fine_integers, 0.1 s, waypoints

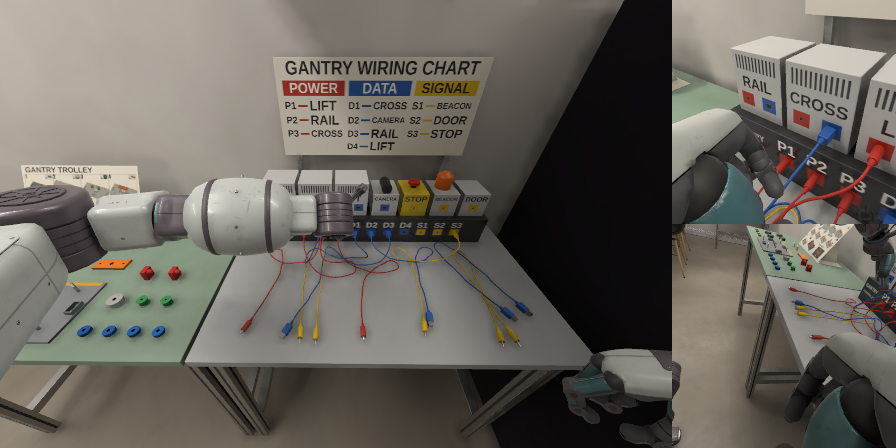R 304 -409 145, -23 14 -96, 50 87 1, 12, tips 24 36 133, 26 81 136, 8 54 93. L 758 21 153, 39 -29 -88, -61 -79 -1, 12, tips 24 -36 134, 26 -81 136, 9 -55 93. Base. Head 0 37. Camera 203 0 606, 80 0 -60, 0 -100 0
30372,-40885,14531,-7394,-27855,-1071,1162,2423,3574,13327,2601,8103,13553,828,5449,9290,75831,2142,15287,27432,-9434,7097,1173,2436,-3577,13352,2585,-8122,13558,884,-5458,9279,0,0,0,-1,6470

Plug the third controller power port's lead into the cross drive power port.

30467,-40878,14558,-7514,-27860,-1065,1144,2392,3507,13326,2588,7949,13501,799,5460,9264,72577,642,14261,24101,-14137,6593,1196,2448,-3570,13353,2586,-8125,13554,884,-5458,9290,3,-62,-2,-29,6471
